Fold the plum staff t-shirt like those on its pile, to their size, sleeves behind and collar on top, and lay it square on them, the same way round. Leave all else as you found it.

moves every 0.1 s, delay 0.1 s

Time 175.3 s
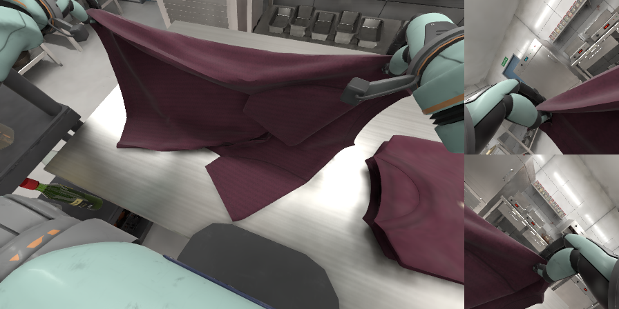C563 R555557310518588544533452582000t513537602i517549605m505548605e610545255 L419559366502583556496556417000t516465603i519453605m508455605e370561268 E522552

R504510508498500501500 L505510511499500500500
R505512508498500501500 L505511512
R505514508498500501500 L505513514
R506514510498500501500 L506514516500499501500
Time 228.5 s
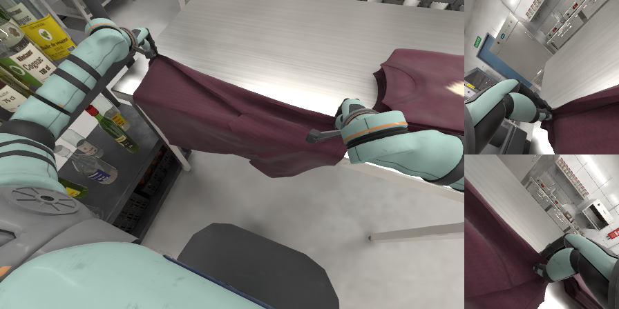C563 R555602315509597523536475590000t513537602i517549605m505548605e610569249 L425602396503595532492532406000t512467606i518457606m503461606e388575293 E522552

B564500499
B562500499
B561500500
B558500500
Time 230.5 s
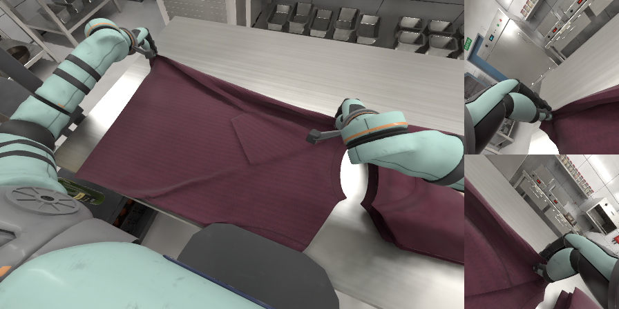C563 R555602315509597523536475590000t513537602i517549605m505548605e610569249 L425602396503595532492532406000t512467606i518457606m503461606e388575293 E522552

hold
hold
hold
hold
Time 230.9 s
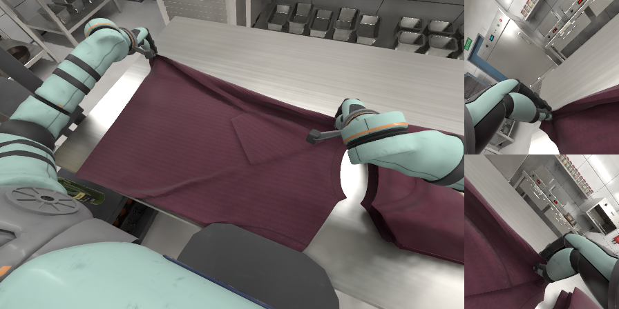C563 R555602315509597523536475590000t513537602i517549605m505548605e610569249 L425602396503595532492533406000t512467606i518457606m503461606e388575293 E522552

hold
hold
hold
hold
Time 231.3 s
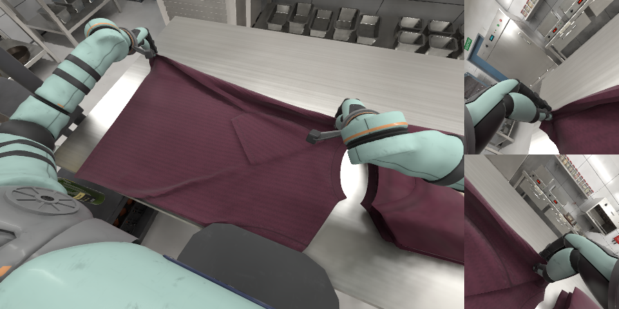C563 R555602315509597523536475590000t513537602i517549605m505548605e610569249 L425602396503595532492533406000t512467606i518457606m503461606e388575293 E522552

hold
hold
hold
hold
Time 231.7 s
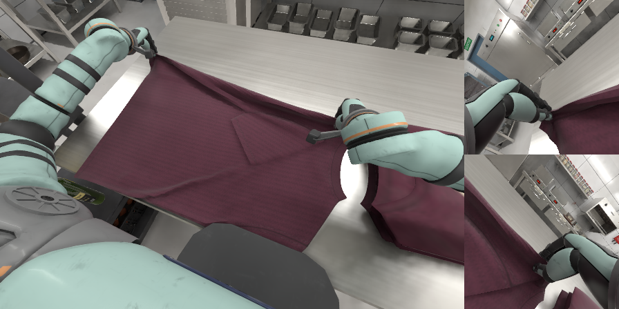C563 R555602315509597523536475590000t513537602i517549605m505548605e610569249 L425602396503595532492533406000t512467606i518457606m503461606e388575293 E522552

hold
hold
hold
hold
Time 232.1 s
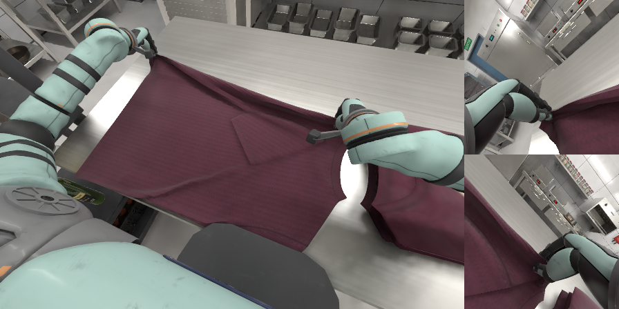C563 R555602315509597523536475590000t513537602i517549605m505548605e610569249 L425602396503595532492533406000t512467606i518457606m503461606e388575293 E522552

hold
R501500504 L502499502
R503501508499500500500 L504500506501500500500
R504501510498500501500 L504500509502500500500
R505501512498500501500 L504500511502500500500
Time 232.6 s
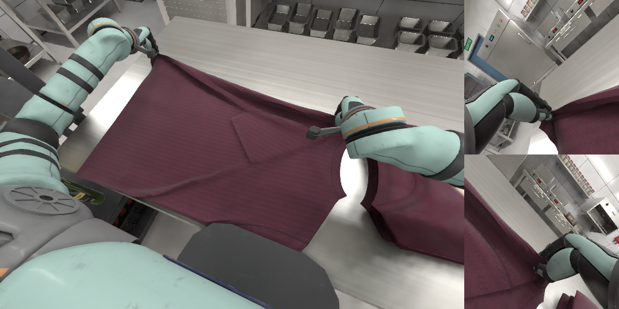C563 R556603317509597522536476590000t513537602i517549605m505548605e610569250 L426603398503594533492533406000t512467606i518457606m503461606e390576294 E522552

R506501513498500501500 L505500512503499500500
R506502514497500501500 L506501513503499500500
R506503515497500501500 L507501514503499501500
R507503516497499501500 L507501515503499501500
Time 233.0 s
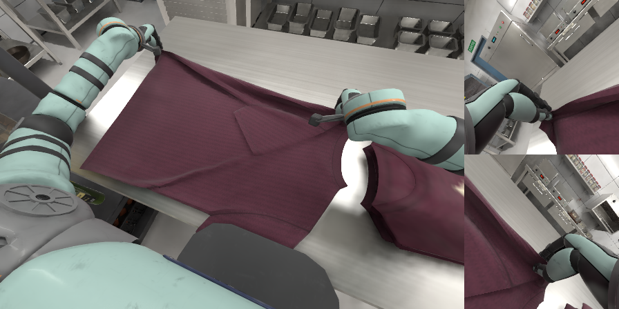C563 R558605324508598518536481591000t513537602i517549605m505548605e609568251 L428604404502593536493537407000t512467606i518457606m503461606e394578298 E522552

R507502516497499502500 L507502515503500500500
R507502516497500502500 L507502515503500500500
R507502517497500502500 L507501515503499500500
R507502517496500502500 L507502515503498500500
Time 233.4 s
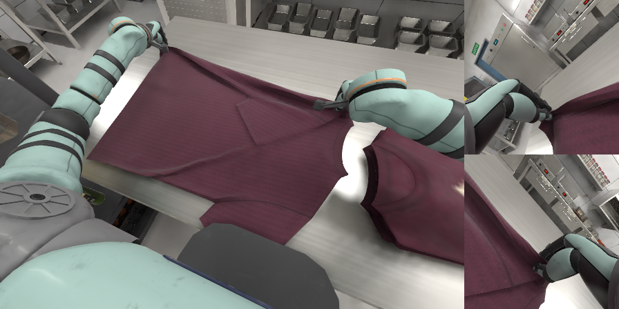C563 R561607332505599512536487592000t513537602i517549605m505548605e607567254 L431606412502592540493540409000t512467606i518457606m503461606e401579302 E522552

R507502515496500501500 L506502514503498500500
R506502514497500501500 L506502513503499500500
R506501513497500502500 L506502512503499500500
R505501512497500502500 L505501511
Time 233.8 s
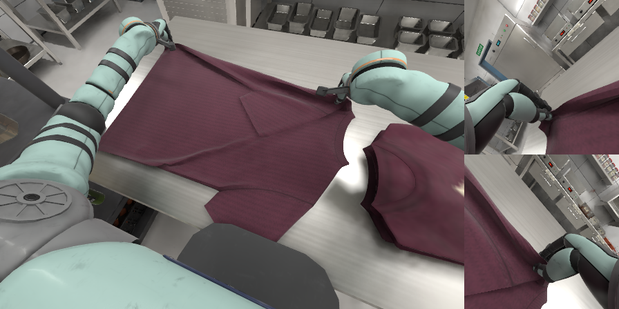C563 R564608339503600506536494593000t513537602i517549605m505548605e604566257 L434608419502590544495544410000t512467606i518457606m503461606e409580307 E522552

R505500510497500501500 L504501510502499500500
R505500508497500501500 L504500508502499500500
R503500504 L503499504
hold
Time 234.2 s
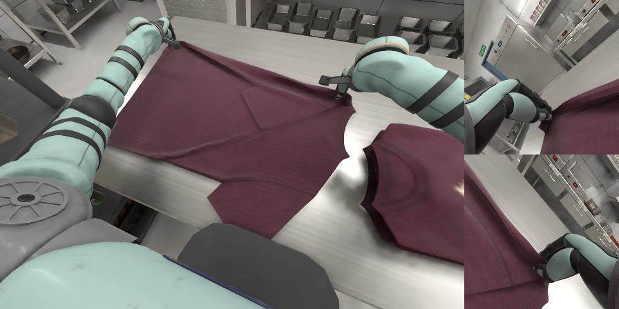C563 R565609343501600501536499593000t513537602i517549605m505548605e601566259 L436609424501589545497545411000t512467606i518457606m503461606e415579310 E522552

hold
hold
hold
L501498498
L500496497501500500500
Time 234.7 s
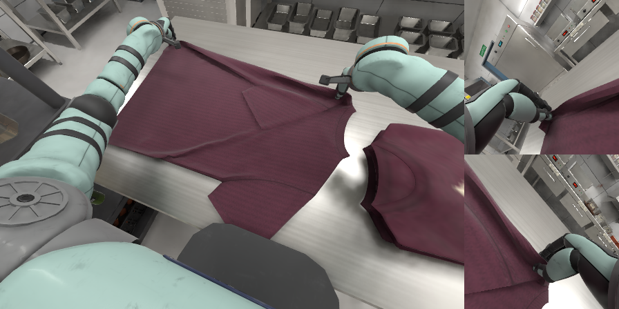C563 R566609343501600501536499593000t513537602i517549605m505548605e601566260 L436609424501589546497546411000t512467606i518457606m503461606e415579311 E522552

L498492494
L497490491502500500500
L496490489502501500500
L496490489502501500500
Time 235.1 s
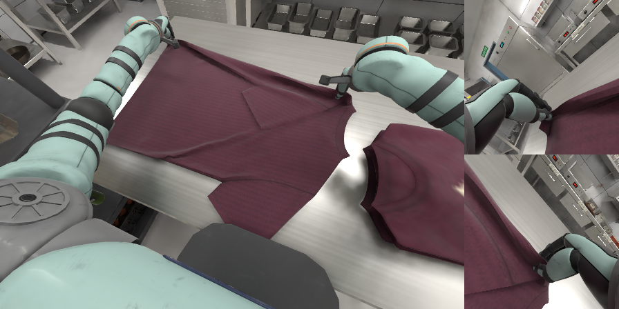C563 R565609343501600501536499593000t513537602i517549605m505548605e601566260 L435607422501588547497547412000t512467606i518457606m503461606e413580309 E522552

L496492488502501500500
L495493486502502500500
L493494484503503500500
L492495482503503500500
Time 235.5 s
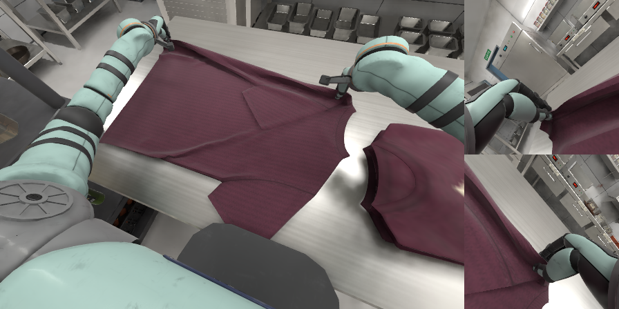C563 R566609343501600501536499593000t513537602i517549605m505548605e601566260 L433604417502587550495550413000t512467606i518457606m503461606e406581304 E522552

L492496481502503500500m502514491
L492496481502503500500
L493497481503503499500
L493499481503503499500
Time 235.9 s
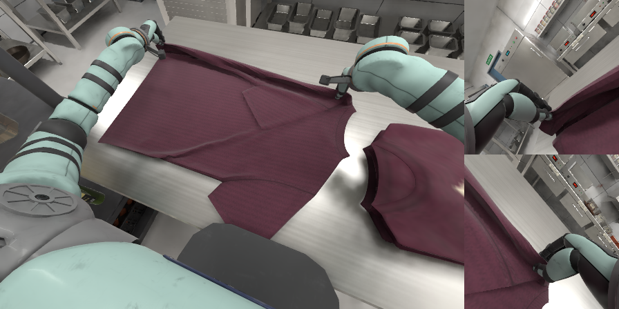C563 R566609343501600501536499593000t513537602i517549605m505548605e601566260 L429603410504585553491553416000t512467606i518457606m503461606e398583297 E522552

L493501482502503500500
L493502483502503500500
L494503483502503500500
L495503483502503500500
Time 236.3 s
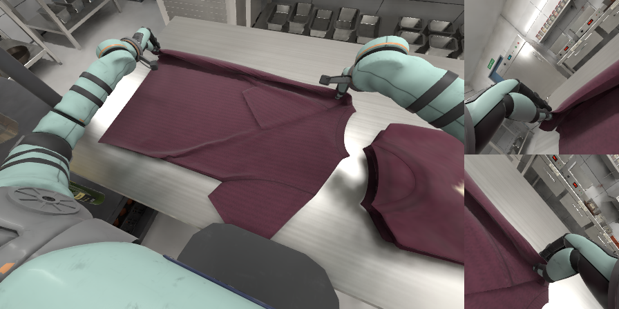C563 R566609343501600501536499593000t513537602i517549605m505548605e601566260 L426604402507583556487556418000t512467606i518457606m503461606e391584290 E522552

L495504484501503500500
L496505486
L497505487500502500500
L498505489
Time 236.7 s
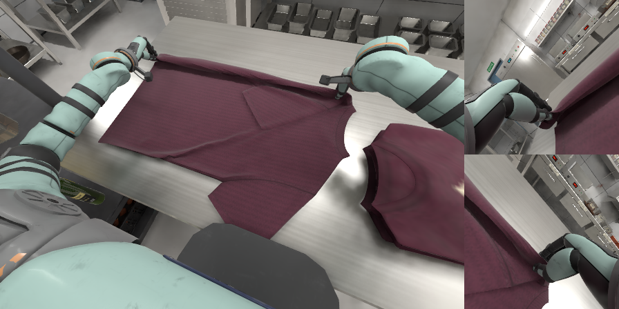C563 R566609344501600501536499593000t513537602i517549605m505548605e601566260 L424606396509582557485558420000t512467606i518457606m503461606e386584283 E522552

L497505491500501500500
L498503493
L500500496
hold
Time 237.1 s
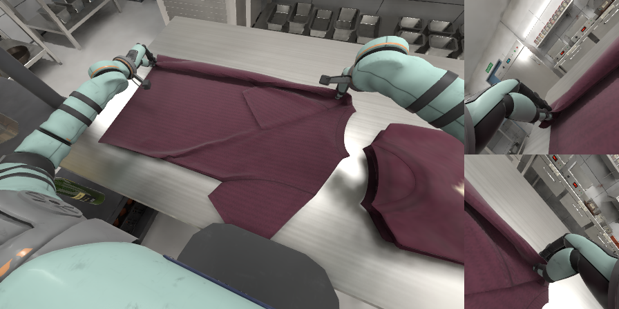C563 R566609344501600501536499593000t513537602i517549605m505548605e601566260 L422609392510582557483558420000t512467606i518457606m503461606e384585280 E522552

hold
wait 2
R501499500495501502500 L501499501498501500500
R502500502491501504500 L502500504497502500500
R502500504490500505500 L502500505498501500500
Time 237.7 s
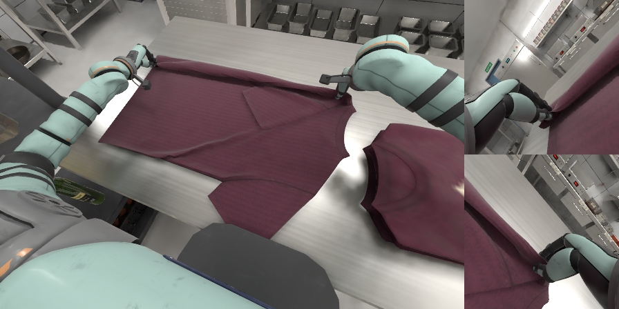C563 R566609344499600498537502593000t513537602i517549605m505548605e600565261 L423610393511583555483556419000t512467606i518457606m503461606e384584281 E522552

R502501504490500504500 L503500504
R502501503491500504500 L503499502
R502500503492500503500 Li497525486
R503499503494500502500t502519490i500483492m499492496 Lt504470485i498518491m501508494
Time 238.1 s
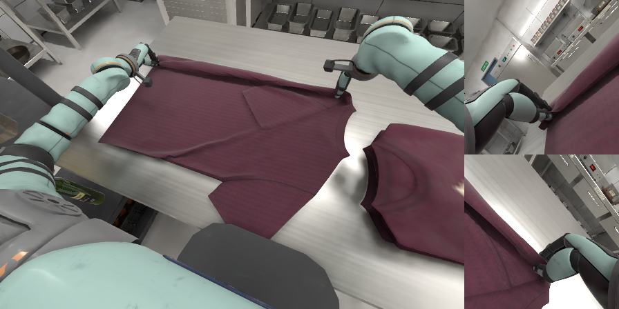C563 R566611345493598483536519591000t513537602i517549605m505548605e596564264 L424610395511584554482555418000t512467606i518457606m503461606e385582283 E522552

R503499503497500501500t500503499i500494498m499498499 L500496499t502484494i499509496m501502497
R503499504t499488502i501505500m499506500 L500495499t500502498i500496499m500492499
R503497506t499490502i500502500m499503500 L500495498t500498498i500500499m499497499
R504496507t499484502i500508500m499508500 L498495497t500504499i499495499m499492500
